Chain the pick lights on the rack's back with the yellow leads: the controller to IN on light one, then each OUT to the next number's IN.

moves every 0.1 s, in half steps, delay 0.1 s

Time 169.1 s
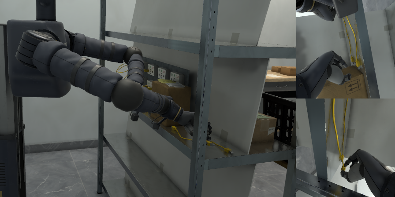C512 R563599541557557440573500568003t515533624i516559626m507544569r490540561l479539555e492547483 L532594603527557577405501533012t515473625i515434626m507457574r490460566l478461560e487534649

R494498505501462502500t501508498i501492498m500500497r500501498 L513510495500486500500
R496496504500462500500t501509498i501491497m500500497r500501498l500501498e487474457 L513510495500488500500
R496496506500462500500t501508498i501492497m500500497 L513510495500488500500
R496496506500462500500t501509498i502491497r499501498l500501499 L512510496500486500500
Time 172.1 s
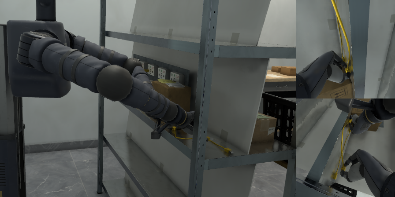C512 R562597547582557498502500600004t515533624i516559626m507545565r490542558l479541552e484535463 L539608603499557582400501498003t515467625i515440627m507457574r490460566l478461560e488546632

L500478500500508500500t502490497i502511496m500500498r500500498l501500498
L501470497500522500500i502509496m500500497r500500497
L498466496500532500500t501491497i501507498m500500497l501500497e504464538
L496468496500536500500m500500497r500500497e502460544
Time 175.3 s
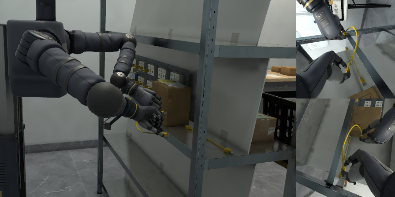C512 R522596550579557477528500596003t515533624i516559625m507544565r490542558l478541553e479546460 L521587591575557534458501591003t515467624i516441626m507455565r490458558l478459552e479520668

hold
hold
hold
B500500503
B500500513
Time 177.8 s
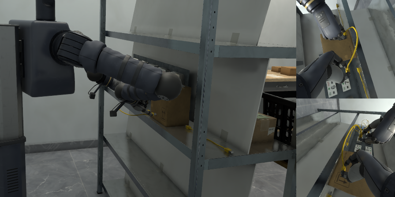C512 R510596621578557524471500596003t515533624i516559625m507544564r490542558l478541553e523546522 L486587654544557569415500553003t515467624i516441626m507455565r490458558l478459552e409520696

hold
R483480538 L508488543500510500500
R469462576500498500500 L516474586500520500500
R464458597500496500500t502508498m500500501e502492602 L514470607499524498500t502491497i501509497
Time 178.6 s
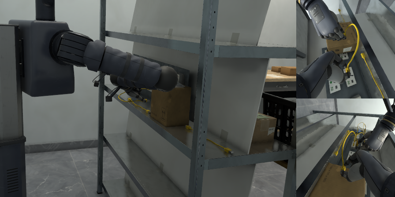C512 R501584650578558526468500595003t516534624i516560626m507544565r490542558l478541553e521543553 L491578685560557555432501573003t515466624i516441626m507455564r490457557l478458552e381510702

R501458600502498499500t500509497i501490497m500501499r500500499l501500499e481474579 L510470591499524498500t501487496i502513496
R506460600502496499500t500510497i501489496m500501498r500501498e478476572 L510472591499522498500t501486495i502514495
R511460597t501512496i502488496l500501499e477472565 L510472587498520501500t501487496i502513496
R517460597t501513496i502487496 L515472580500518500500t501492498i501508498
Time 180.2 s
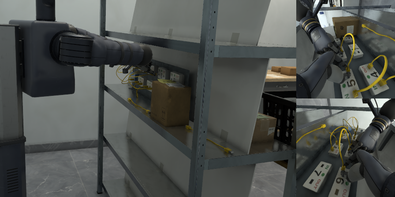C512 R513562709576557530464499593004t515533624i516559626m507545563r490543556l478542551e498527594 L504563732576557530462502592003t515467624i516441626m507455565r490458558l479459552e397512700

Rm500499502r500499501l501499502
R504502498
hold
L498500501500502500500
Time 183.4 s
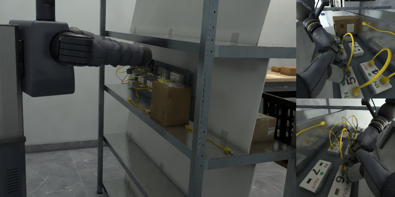C512 R518563710575558532463498593002t515535623i516558626m507545563r490543556l478542551e498528594 L509563734577558527465503594001t516465624i516442626m506455563r490457556l478458551e406516698

R496498500t502514495i502484494r500501499 L497500495
Rt502513496i502485495
Rt502510497i502488496 Lt503476490i505524489
R499498498t501504499i501496499r500499500 L500500496t501492497i502509497
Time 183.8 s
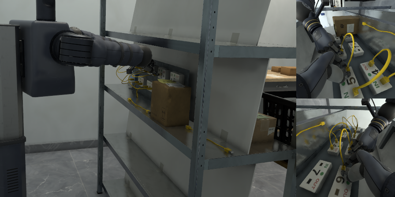C512 R517563710575558531463498593003t515534624i516559626m507545562r490544555l478542550e498528594 L509563734577558528465503593001t516465624i516442626m506455563r490457556l478458551e405515698

Rt500500499i500501500 L501500497t500501500i500499500
R491492496t500499500i500502500 L490494494t500502500i500498500
R478484491t500498500i499503500 L475484490t500503500i499497500
R460474478t500497500i499504500 L455472487t500503500i499496500
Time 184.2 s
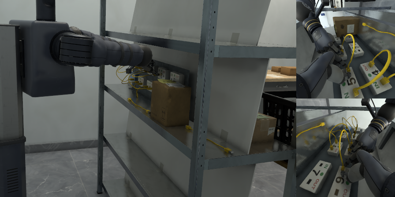C512 R516562710575558532463498593006t514532624i516561626m507545562r490543555l478542550e498528594 L508563733577558527465503594006t516468624i516440626m506455563r490457556l478458551e404515698

R452472462t500494500i499506499m500500502r500500503l500500503 L442468482t499505500i499494500m500502503r500500503l501502502
R467482434500508500500t501496500m500499507r500497505l500499503e541488461 L449478461500492500500m500501507r500501504l500501503e416456511
R488496410499516498500i500502500m500499505r500498507l501498506 L464492437500482500500m500500506r500502507l501502505e416460506
R496504399497520499500m499499507r500499504l501499503 L474500426500478500500m500500504e423474503
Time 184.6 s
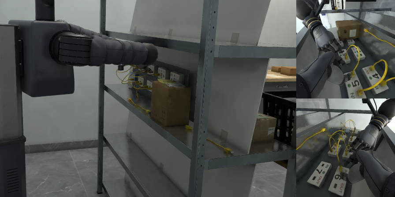C512 R507557696577557528468497595013t515527624i515567625m507544567r490540560l478541554e507526585 L496557725575558533458502591013t515473624i515433626m506457568r490459560l478460554e384505701

R493506398498522501500m499501504r500500502l501498505 L477502424500478500500m500500502r500500503l500500502e436478498
R492508399498522501500t500500501m499501504r500500502 L475508423500478500500m500500502r500500502l500500502e453474495
R493512401498524501500m500500502r500499503 L475514423500476500500t500499500m500500502r500500502e469466491
R494516403497524499500m500500502r500500502l500500502 L478518421500474500500m500500502
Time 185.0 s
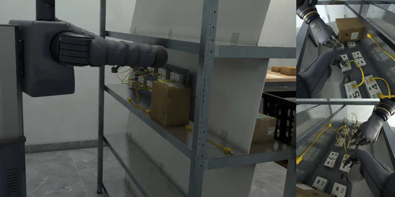C512 R506559676580558517481498598014t515527624i515567626m506545571r490540563l479539558e513527577 L491559711569557544445502583014t515473624i515433626m506457570r490459564l478460557e374501701

R496522403497526499500r500500502 L484524419501472502500m500500502r500500502l500500502
R499528404498526501500m500500502 L489536420501472502500m500500502r500501501
R502530405498526501500 L493544423500472500500m500500502e538510503
R506534405497526499500m500499501 L498552425500472500500m500499502e547548512
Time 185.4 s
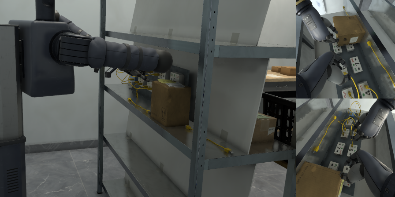C512 R505563655581558503498498600013t515527625i515566626m506544574r490540565l478539560e518530569 L488565694558558558428502570012t515472624i515433626m506457573r490460566l478460559e376493699

R511538407497526499500 L501558426501472502500e558568513
R519540408497526499500 L502562428501472502500e572582506
R524540410497526499500 L503562427503472501500l501501500e589576495
R528540410497526499500 L501564426502472499500
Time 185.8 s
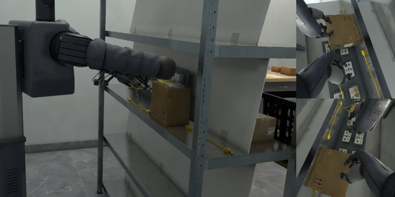C512 R508571634581558487517498599013t515527625i515566626m506543574r490540566l478539560e521535560 L487578678543558569415501553013t515472624i515433626m506456574r490460566l478460559e389507701

R530540409498526501500e509520446 L494564422502472499500
R528540412498524501500e508516445 L486562422502472499500
R523536421497522499500e506516450 L479556428502474499500
R512522452497514499500 L485534456502484499500
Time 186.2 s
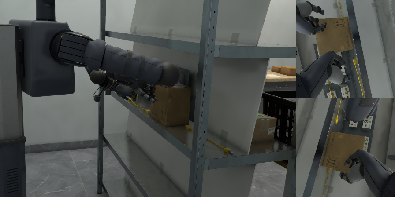C512 R515580614577558472534499594013t515527625i515566626m506543574r490540566l478539560e523540548 L485592661528558577406501534013t515472624i515433626m506456574r490460566l479461560e411522696

R504506485
hold
hold
L500500500
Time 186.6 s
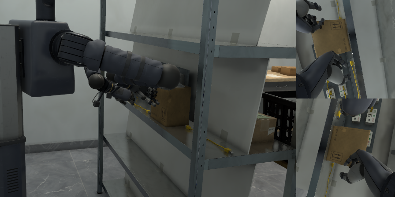C512 R515582610576557469538500592013t515527625i515566626m506543574r490540566l478539560e524541544 L483595658525557578404501529013t515472624i515433626m506456574r490460566l479461560e417528692

hold
hold
L502500499
hold
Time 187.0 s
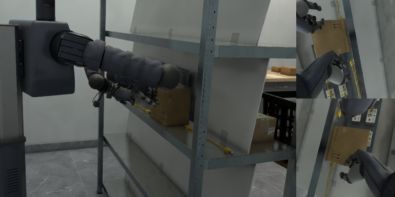C512 R516582610576557469538500592013t515527625i515566626m506543574r490540566l478539560e524541544 L484595658525557578404501530013t515472624i515433626m506456574r490460566l479461560e418528692

hold
hold
hold
B500500493
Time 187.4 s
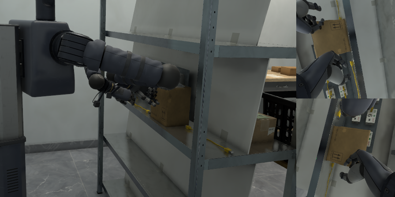C512 R516582610576557469538500592013t515527625i515566626m506543574r490540566l478539560e524541544 L484595658525557578404501530013t515472624i515433626m506456574r490460566l479461560e418528692

B500500480
B500500465
L502500495 B500500453
R502500495 B500500442
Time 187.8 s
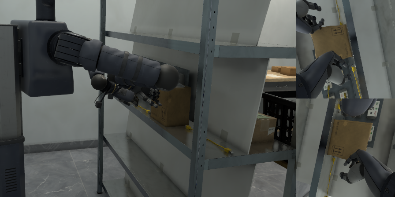C512 R519581599572557462547500588013t515527625i515566626m506543574r490540566l478539560e521541532 L492595649532557576408501539013t515472624i515433626m506456574r490460566l479461560e430528689

B500500435
B500500430
R499500498 L500498500 B500500428
B500500428
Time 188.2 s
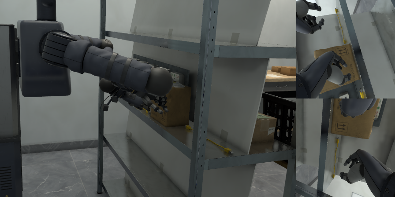C512 R523581576564557449562500578013t515527625i515566626m506543574r490540566l478539560e515541513 L506595630545557569416501555013t515472624i515433626m506456574r490460566l479461560e449529683

B500500432
B500500439
B500500449
R499498503 B500500460
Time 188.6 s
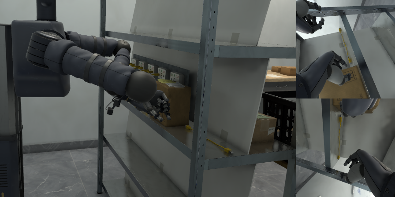C512 R523582550553557437576500564013t515527625i515566626m506543574r490540566l478539560e501541489 L517595607558557558429501570013t515472624i515433626m506456574r490460566l479461560e472528669

R500498504 B500500473
L499500503 B500500487
R500500504 L498500505
hold
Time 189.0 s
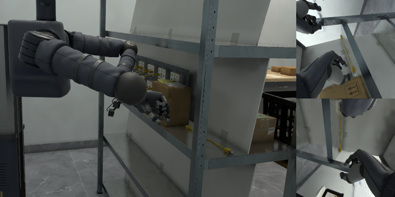C512 R522581541548557434581500559013t515527625i515566626m506543574r490540566l478539560e494541481 L519595598562557554434500575013t515472624i515433626m506456574r490460566l479461560e481528662

hold
hold
L501500497
hold
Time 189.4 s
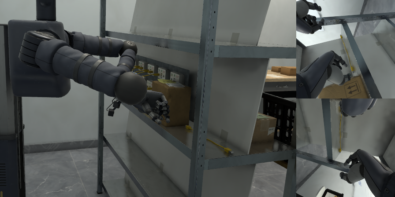C512 R522582542548557434581500559013t515527625i515566626m506543574r490540566l478539560e494542481 L519595599562557554434501575013t515472624i515433626m506456574r490460566l479461560e480528663

hold
R541506502500502500500 L502498508500498500500
R583514501500504500500 L505498513500494500500
R600520499500504500500 L505498515500492500500
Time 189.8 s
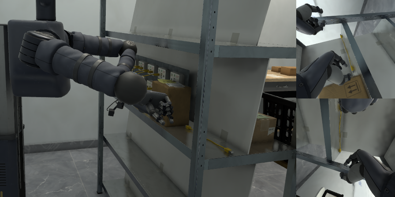C512 R528582542548557433581500558013t515527625i515566626m506543574r490540566l478539560e494541481 L519595600561557555433501574013t515472624i515433626m506456574r490460566l479461560e480528663

R600522499500504500500e507490510 L505498515500492500500
R597520501500504500500 L504498516500490500500
R595520502502506499500 L504496516500488500500
R595524502502508499500 L506496513500484500500
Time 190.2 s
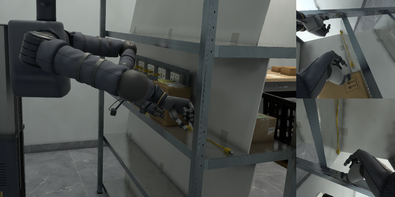C512 R552588542544557431584500554012t515527625i515566626m506543574r490540566l478539560e496541485 L520594604556557560427501568013t515472624i515433626m506456574r490460566l479461560e480529664

R596530503500510500500 L513496507500478500500
R594534509500514500500e514510564 L520494499500476500500
R590536515501514497500e513514579 L525490492500474500500
R589534520501514497500e507518590 L530486489500474500500
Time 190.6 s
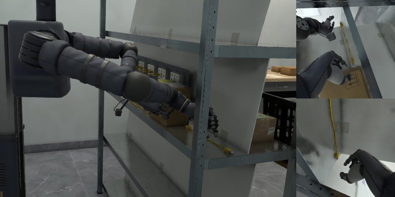C512 R570594544537557427589501546012t515527625i515566626m506543574r490540566l478539560e498543494 L523593605547557568417501556013t515472624i515433626m506456574r490460566l479461560e481530661

R584532520500512500500e505512598 L530486489500478500500
R554518513502506499500e502510566 L519492493500486500500
R519504506e498504519 L507496496
hold
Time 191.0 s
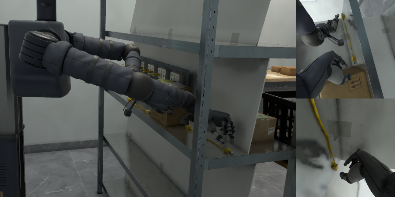C512 R584600547531557424592501539012t515527625i515566626m506543574r490540566l478539560e499546513 L528591604536557573410500544013t515472624i515433626m506456574r490460566l479461560e484531654

hold
hold
hold
L500500504
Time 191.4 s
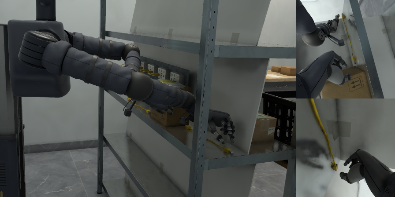C512 R584599547532558425592500539012t515527625i515566626m506543574r490540566l478539560e499546513 L528591603537557573410501544013t515472624i515433626m506456574r490460566l479461560e484531654

L500500504
hold
hold
hold
R501522497498498501500
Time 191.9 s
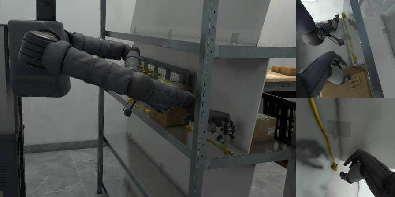C512 R584599547532558425592500539012t515527625i515566626m506543574r490540566l478539560e499546513 L528591604537557573410501544013t515472624i515433626m506456574r490460566l479461560e484531654

R500542496497496499500
R498542496
R497530499
R499516503
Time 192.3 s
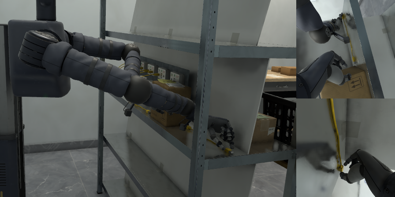C512 R584606546534556425591500541012t515527625i515566626m506543574r490540566l478539560e498549514 L528591604537557573410501544013t515472624i515433626m506456574r490460566l479461560e484531654

hold
hold
R500504500
Rt501506500i501495500
Ri501494500
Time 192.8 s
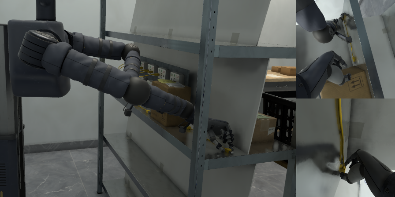C512 R584608546534556425591500541013t514527625i515566626m506543574r490540566l478539560e497550515 L528591604537557573410501544013t515472624i515433626m506456574r490460566l479461560e484531654

Rt501507500i501493500
Rt501506499i501492499
Rt501506499i501491499
R496496497t500506500i501491499
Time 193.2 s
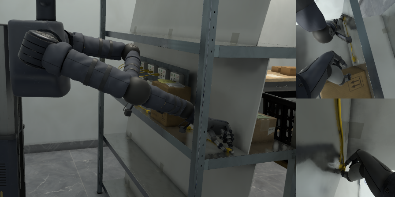C512 R584607547534556425591500541004t515534625i515562626m506543574r490540566l478539560e497550515 L528591604537557573410501544013t515472624i515433626m506456574r490460566l479461560e484531654

R496486497501498502500t501505499i502491498l501500499 L502500499
R490472498501484502500t501510496i502488495m500500497r500500498l501500497 L513504500500498500500
R480464501500470500500t501510496i501491496r500500497 L526510503500494500500
R474470497500466500500t501509497i501493497m500500497l501500497e502472419 L530512503500492500500e504502487
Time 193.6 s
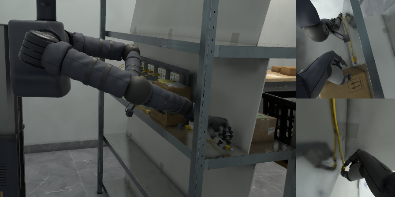C512 R582603547540557428587500549002t515534625i516559626m506543573r490540565l479539558e498548509 L530592604536557574410501543013t515472624i515433626m506456574r490460566l479461560e484531654

R472482498500464500500t501510497i501491497m500500497r500500497l501500497 L530512501500494500500e504502487
R475492499500462500500t502511497i502489497m500500497r500500497 L530510503500494500500e504502487
R475496499501464502500t502513496i502488496m500500497l500500498 L530510505500494500500
R475496499501464502500t502514495i502487495m500500497r500500497l500500498 L530508503500494500500
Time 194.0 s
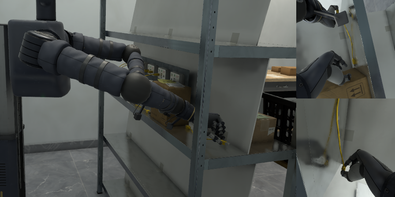C512 R577600547560557444568500573002t515534624i516559626m506544569r491540561l479539555e497543489 L538595605531557576407500538013t515472624i515433626m506456574r490460566l479461560e485533650

R477496498500464500500t502516495i503485495m500500497l500500498 L530508501500494500500
R476498496500464500500m500500497r500501497l500501498 L530510501500494500500
R477498498500462500500i502485495m500500497 L529512504498494501500
R479498499500462500500t501513496i501486495l500501499 L529512504498494501500
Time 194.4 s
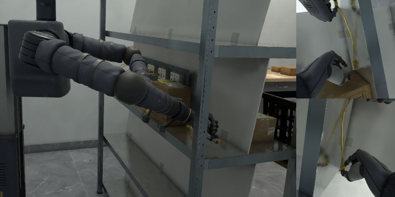C512 R572599547572557460548500588001t515535624i517560626m506544565r491540558l479540552e494541480 L543596605527557577406500534013t515472624i515433626m506456574r490460566l479461560e486534648

R479496499500464500500t502514495i502484494m500501498r499501499l500501499 L530512503500494500500
R479496497501464502500t502512496i502487495 L531512504500494500500
R479498497501464502500t501511497i501488496r499501499l500501499 L531512504499494498500
R479498497500464500500t502513496i501487496r500502499 L530510503499494498500
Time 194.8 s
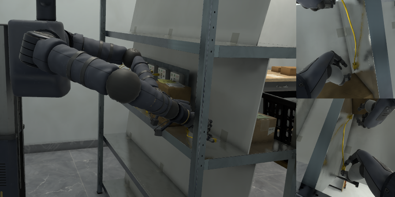C512 R567599548581557484519500598002t515535624i516559626m506545563r490541557l478541551e489537468 L551600607523558578404500528013t515472624i515433626m506456574r490460566l479461560e487537643

R480498496500466500500t502511496i502489496 L527508504500494500500
R490496498500478500500t501513496i502487496 L517504503500496500500e503498487
R497498499t501511496i502488496
Rt501507498i501493498
